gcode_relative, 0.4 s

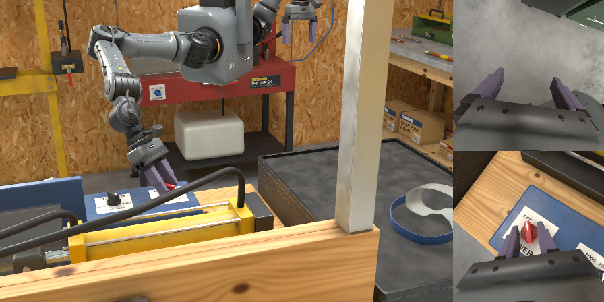R 272 -780 969, 57 0 -82, -1 -100 0, 36. L 320 6 1210, 0 -5 -100, -64 -76 4, 94. Base. Camera 1020 -1823 1581, -45 81 -38, 88 47 -2

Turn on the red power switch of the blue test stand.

T1 G91 G1 X0.0 Y0.0 Z0.0 A0.0 B0.0 C0.0 S0.1
